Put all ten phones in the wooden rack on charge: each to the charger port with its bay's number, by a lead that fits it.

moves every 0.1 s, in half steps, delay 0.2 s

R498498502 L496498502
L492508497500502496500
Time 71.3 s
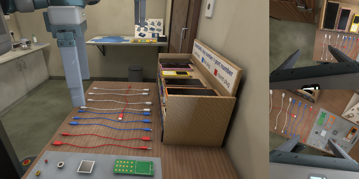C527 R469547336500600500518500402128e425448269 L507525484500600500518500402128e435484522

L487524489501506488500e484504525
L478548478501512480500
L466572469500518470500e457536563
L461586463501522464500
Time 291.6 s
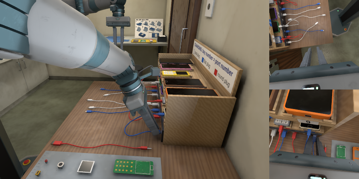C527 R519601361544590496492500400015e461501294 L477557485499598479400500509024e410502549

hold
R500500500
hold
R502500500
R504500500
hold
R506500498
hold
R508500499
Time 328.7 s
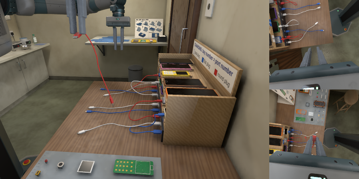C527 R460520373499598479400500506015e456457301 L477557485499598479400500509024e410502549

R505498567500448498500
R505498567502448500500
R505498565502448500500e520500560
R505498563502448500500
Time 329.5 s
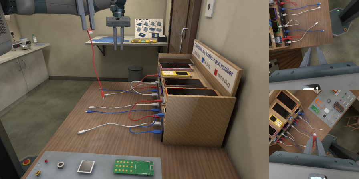C527 R462519393510598482412500452015e462453320 L477557485499598479400500509024e410501549

R502498556502448500500
R500500556502448500500
R500502554500448500500
R498502554500448500500e509510543
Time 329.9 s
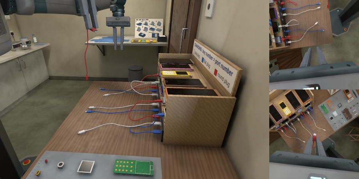C527 R463519403514598485429500430015e465454327 L477557485499598479400500509024e410501549

R498502554500448500500
R498504554500448498500
R496504554502448498500
R496504552502448500500
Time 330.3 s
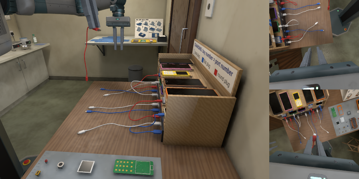C527 R463520411518598490451500413015e466456334 L477558485499598479400500509024e410501549

R496502550502452500500
R497504544500456500500
R497504536500464498500
R498502528500472500500
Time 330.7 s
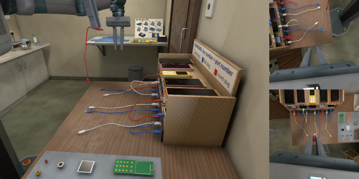C527 R463521420520598495477500403015e467458339 L477557485499598479400500509024e410501549

R499500518500482500500
hold
hold
hold
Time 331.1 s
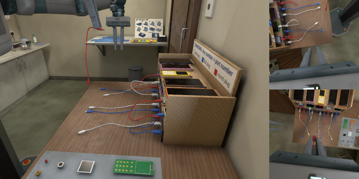C527 R463521424520598498491500400015e468459343 L477557485499598479400500509024e410501549

hold
hold
hold
R496498496
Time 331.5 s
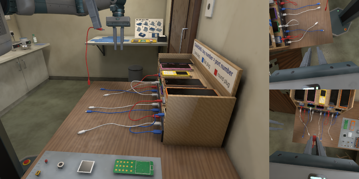C527 R463521425521598498492500400015e468460343 L477557485499598479400500509024e410501549

R496498494
hold
hold
hold
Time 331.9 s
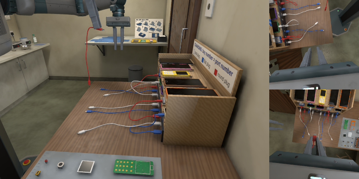C527 R463521424521598498492500400015e468460343 L477557485499598479400500509024e410501549

hold
R498518494
R499538490
R501558484500498498500
R509566481500498496500
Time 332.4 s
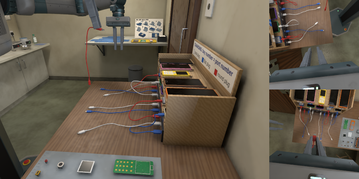C527 R463522424521598498492500400015e468460343 L477557485499598479400500509024e410501549

R535566483500500494500e512542479
R561564485501500492500
R587558488501500490500
R599556491501500490500
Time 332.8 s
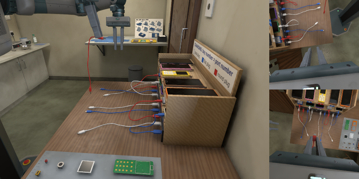C527 R465531422522598498493500400015e470466341 L477557485499598479400500509024e410501549

R599560493499500488500
R595564495499500488500
R587570494499500488500
R581572494501500486500
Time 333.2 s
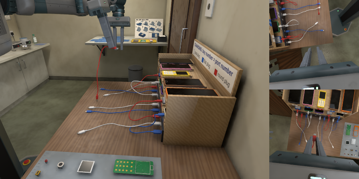C527 R479541421526597498493500400015e472472338 L477557485499598479400500509024e410501549

R575576494501500486500
R571580495501500486500
R564586497501500488500
R560588499499500488500
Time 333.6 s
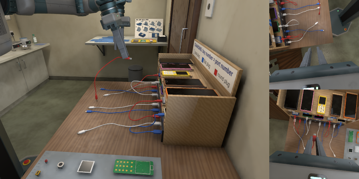C527 R492552420532595497492500400015e473480338 L477557485499598479400500509024e410501549

R556592498501498490500
R552594498501498490500
R548598498501498490500
R544600497501500490500
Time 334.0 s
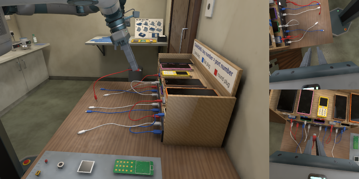C527 R502566420538593497492500400015e474489339 L477557485499598479400500509024e410501549

R540600495501500492500
R540598495501500492500
R540592495
R538586495
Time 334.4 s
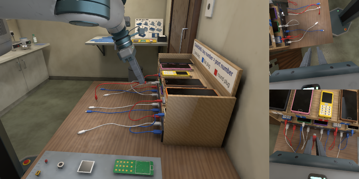C527 R510582420542591497493500400015e474499340 L477557485499598479400500509024e410501549

R533570494
R524554496
R518536495
R516520495
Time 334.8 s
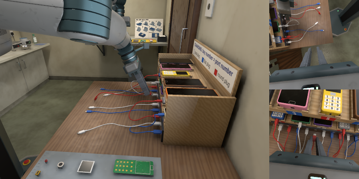C527 R516595420543590497493500400015e473507342 L477557485499598479400500509024e410501549

R514510495
R512504497
R508502497
hold
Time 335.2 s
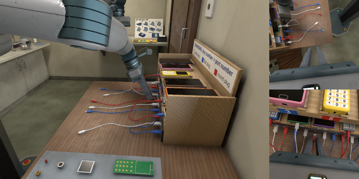C527 R519600419544590497493500400015e473510343 L477557485499598479400500509024e410501549

hold
hold
hold
hold
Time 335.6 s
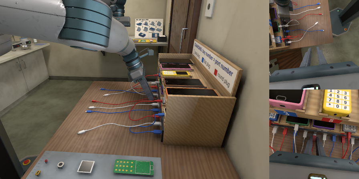C527 R521601419544590497493500400015e473511343 L477557485499598479400500509024e410501549

R498500496
R500502496
hold
R502500498
hold
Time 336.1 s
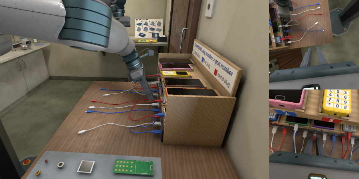C527 R521601419544590497493500400015e473511343 L477557485499598479400500509024e410501549

R502498498
R502498498
hold
R502498498
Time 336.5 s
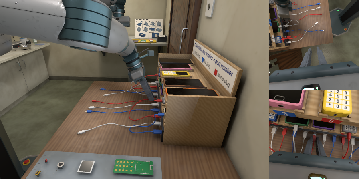C527 R521601419544590497493500400015e473511343 L477557485499598479400500509024e410501549

hold
R504498498
hold
R504498496
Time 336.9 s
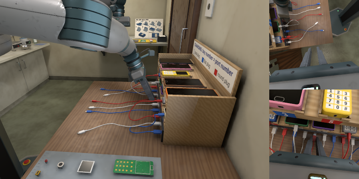C527 R521601419544590497493500400015e473511343 L477557485499598479400500509024e410501549

R506500496
hold
R506500496
R506500496
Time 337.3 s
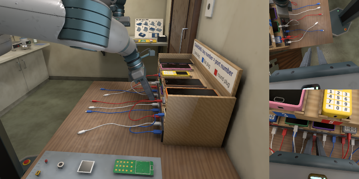C527 R522601419543590497493500400015e473511343 L477557485499598479400500509024e410501549

R508500497
R508500497
R510500497
hold
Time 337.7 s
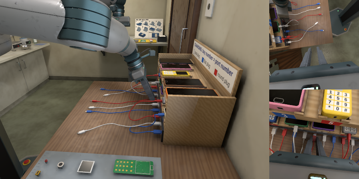C527 R522601419543590497493500400015e473511343 L477557485499598479400500509024e410501549

R510500497
R510500497
R512500497
hold
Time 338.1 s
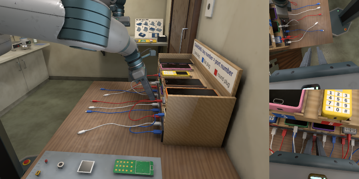C527 R522601419543590497493500400015e473511343 L477557485499598479400500509024e410501549

R512500497
hold
R510500497
R510500497
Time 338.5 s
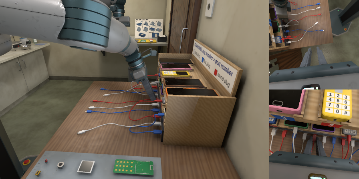C527 R523601419543590497493500400015e473511343 L477557485499598479400500509024e410501549

R512500497
hold
R514500495
hold
